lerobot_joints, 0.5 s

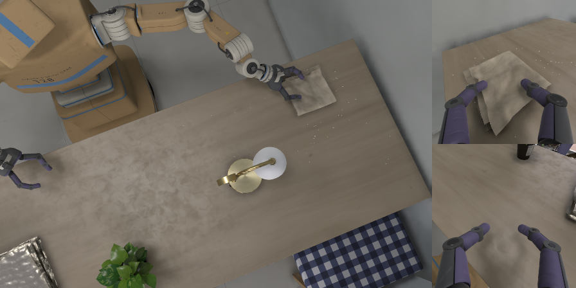R joints 131 44 -78 122 -72 1 -132, 486 -141 837, 56 44 -70, 62 -79 0, 50, tips 0 -33 146, 0 33 146. L joints 127 75 -103 62 -51 -39 -155, 503 821 792, 44 76 -49, 86 -51 -3, 59, tips 0 38 146, 0 -38 147. Torso joints 167. Camera 772 382 1937, -16 6 -99, 36 93 0
{"right_j1.pos": 130.5, "right_j2.pos": 44.1, "right_j3.pos": -78.2, "right_j4.pos": 122.0, "right_j5.pos": -71.8, "right_j6.pos": 0.9, "right_j7.pos": -132.2, "right_grip.pos": 39, "right_thumb_x.pos": 0.0, "right_thumb_y.pos": -33.4, "right_thumb_z.pos": 145.6, "right_index_x.pos": 0.0, "right_index_y.pos": 33.0, "right_index_z.pos": 146.3, "left_j1.pos": 126.9, "left_j2.pos": 75.1, "left_j3.pos": -102.5, "left_j4.pos": 62.0, "left_j5.pos": -50.8, "left_j6.pos": -38.9, "left_j7.pos": -154.7, "left_grip.pos": 47, "left_thumb_x.pos": 0.0, "left_thumb_y.pos": 38.3, "left_thumb_z.pos": 146.2, "left_index_x.pos": 0.0, "left_index_y.pos": -37.7, "left_index_z.pos": 146.7, "t1.pos": 167.4}

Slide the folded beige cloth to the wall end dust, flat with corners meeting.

{"right_j1.pos": 130.5, "right_j2.pos": 44.1, "right_j3.pos": -78.2, "right_j4.pos": 122.0, "right_j5.pos": -71.8, "right_j6.pos": 0.8, "right_j7.pos": -132.2, "right_grip.pos": 40, "right_thumb_x.pos": 0.0, "right_thumb_y.pos": -33.6, "right_thumb_z.pos": 145.6, "right_index_x.pos": 0.0, "right_index_y.pos": 32.7, "right_index_z.pos": 146.1, "left_j1.pos": 135.5, "left_j2.pos": 81.4, "left_j3.pos": -110.4, "left_j4.pos": 55.8, "left_j5.pos": -46.1, "left_j6.pos": -13.8, "left_j7.pos": -174.5, "left_grip.pos": 47, "left_thumb_x.pos": 0.0, "left_thumb_y.pos": 38.6, "left_thumb_z.pos": 146.4, "left_index_x.pos": 0.0, "left_index_y.pos": -37.5, "left_index_z.pos": 146.6, "t1.pos": 167.4}
